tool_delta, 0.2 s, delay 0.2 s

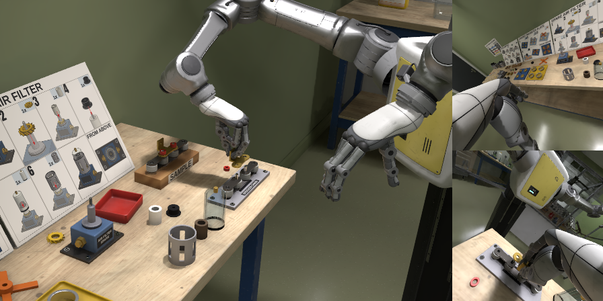R 53 649 1324, 10 99 -4, 93 -10 -35, 0, tips 17 42 134, 26 58 135, 7 56 135, -11 47 60. L 250 469 864, 0 100 0, 94 0 35, 104, tips 9 10 133, 25 -112 135, 6 -113 135, -11 -113 131. Base. Camera 745, 2 44 90, 100 -6 0

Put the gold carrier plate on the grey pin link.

R499500515500499502500t500516494i498492497m499491496r500500500 L500499500500500500500 B500500500
